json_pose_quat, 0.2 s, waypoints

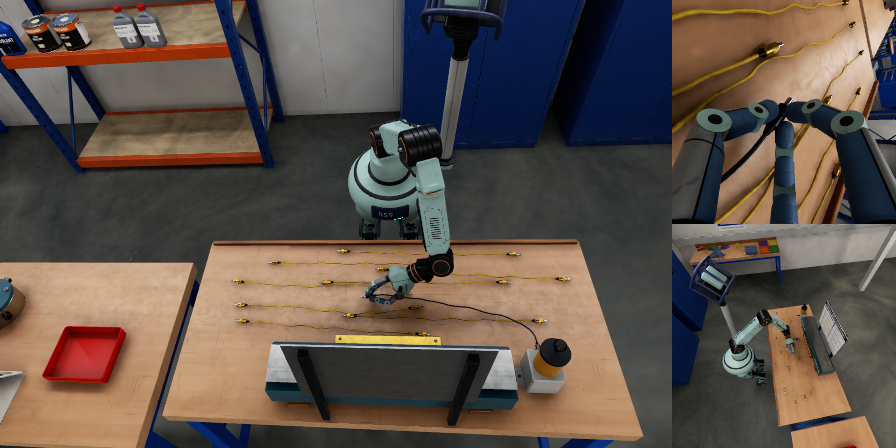R 485 -67 48, 14 -83 -53, -81 -41 42, 9, tips 0 -14 146, 9 5 145, -12 7 146. Base. Camera 1204 -18 1310, -62 -11 -78, -6 99 -10
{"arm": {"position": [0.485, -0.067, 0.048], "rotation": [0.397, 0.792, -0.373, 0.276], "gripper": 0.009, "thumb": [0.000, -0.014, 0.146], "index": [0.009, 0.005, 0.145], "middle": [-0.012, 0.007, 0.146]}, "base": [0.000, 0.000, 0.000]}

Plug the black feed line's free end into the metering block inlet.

{"arm": {"position": [0.485, -0.062, 0.092], "rotation": [0.383, 0.809, -0.334, 0.295], "gripper": 0.000, "thumb": [0.000, -0.011, 0.145], "middle": [-0.010, 0.004, 0.145]}}
